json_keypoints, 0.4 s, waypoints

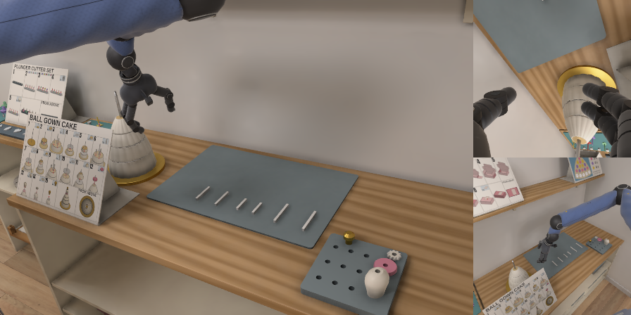R 752 -189 265, 43 17 -89, -80 53 -28, 96, tips 0 -64 177, 15 53 178, -15 56 179. Base. Camera -150 -1113 788, 72 49 -49, 52 -85 -10
{"arm": {"points": [701.0, -209.9, 371.3, 798.9, -219.8, 281.3, 706.0, -158.1, 248.5], "thumb": [0.0, -64.1, 177.1], "index": [15.2, 53.5, 178.3], "middle": [-15.2, 55.7, 178.5]}, "base": [0.0, 0.0, 0.000]}

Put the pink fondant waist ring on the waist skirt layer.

{"arm": {"points": [692.4, -302.5, 358.4, 771.5, -318.3, 259.3, 706.3, -263.9, 237.5], "thumb": [0.0, -49.6, 176.7], "index": [15.2, 39.6, 168.1], "middle": [-15.2, 39.3, 167.9]}, "base": [0.0, -0.1, 0.000]}
